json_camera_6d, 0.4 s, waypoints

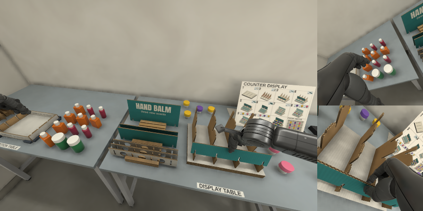R 330 200 562, 2 86 50, 34 -48 81, 0, tips 16 39 124, 17 54 126, 6 45 63, -10 43 56, -22 41 51. L -450 56 370, 0 78 63, 6 63 -78, 96, tips 15 12 123, 21 -106 124, 4 -106 125, -13 -107 122, -28 -104 102. Base. Head -3 39. Camera 1490, 0 -78 -62
{"right": {"position": [0.330, 0.200, 0.562], "rotation": [-0.940, -0.155, 0.303, 0.340, -0.479, 0.810], "gripper": 0.000, "thumb": [0.016, 0.039, 0.124], "index": [0.017, 0.054, 0.126], "middle": [0.006, 0.045, 0.063], "ring": [-0.010, 0.043, 0.056], "little": [-0.022, 0.041, 0.051]}, "left": {"position": [-0.450, 0.056, 0.370], "rotation": [0.998, -0.039, 0.045, 0.060, 0.626, -0.777], "gripper": 0.096, "thumb": [0.015, 0.012, 0.123], "index": [0.021, -0.106, 0.124], "middle": [0.004, -0.106, 0.125], "ring": [-0.013, -0.107, 0.122], "little": [-0.028, -0.104, 0.102]}, "base": [0.000, 0.000, 0.000], "head": [-0.061, 0.672]}

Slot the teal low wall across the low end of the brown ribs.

{"right": {"position": [0.331, 0.210, 0.569], "rotation": [-0.940, -0.156, 0.304, 0.341, -0.479, 0.809], "gripper": 0.000, "thumb": [0.017, 0.049, 0.121], "index": [0.018, 0.044, 0.122], "middle": [0.006, 0.045, 0.063], "ring": [-0.010, 0.043, 0.055], "little": [-0.021, 0.041, 0.051]}, "left": {"position": [-0.450, 0.056, 0.370], "rotation": [0.998, -0.040, 0.045, 0.060, 0.625, -0.778], "gripper": 0.096, "thumb": [0.015, 0.012, 0.123], "index": [0.021, -0.106, 0.124], "middle": [0.004, -0.106, 0.125], "ring": [-0.013, -0.107, 0.122], "little": [-0.028, -0.104, 0.102]}, "base": [0.000, 0.000, 0.000], "head": [-0.061, 0.672]}
